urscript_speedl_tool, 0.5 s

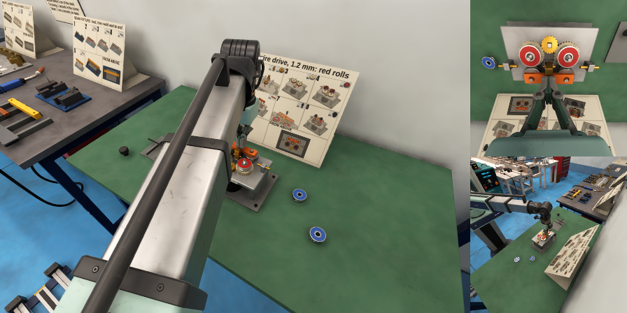R 8 405 443, 1 100 0, -88 0 47, 0. Base. Camera 546, -2 72 69, 100 2 0

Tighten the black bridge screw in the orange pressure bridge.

speedl(in_tool([0.000, 0.000, 0.000, 0.01, 0.02, 2.08]), a=5)
rq_move(254)
set_base([0.000, 0.000, 0.000])
